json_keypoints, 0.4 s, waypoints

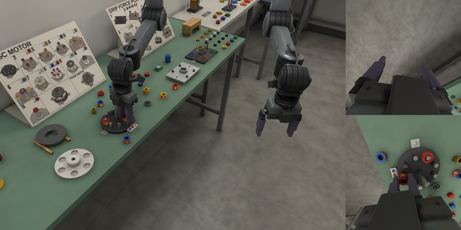R 409 -350 62, 0 0 -100, -55 -84 0, 26. L 570 169 146, 0 0 -100, 0 -100 0, 94. Base. Camera 1244 -185 788, -76 2 -65, 0 100 3
{"right": {"points": [408.7, -350.0, 181.6, 421.7, -330.8, 61.7, 396.7, -369.2, 61.6]}, "left": {"points": [569.9, 168.7, 265.7, 569.9, 111.8, 145.7, 569.9, 225.8, 145.7]}, "base": [0.0, 0.0, 0.000]}

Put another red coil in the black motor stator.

{"right": {"points": [408.2, -351.1, 176.3, 419.5, -334.4, 56.4, 397.7, -367.8, 56.3]}, "left": {"points": [569.9, 168.6, 265.7, 569.9, 111.6, 145.7, 569.9, 225.6, 145.7]}, "base": [-0.1, -0.1, 0.000]}
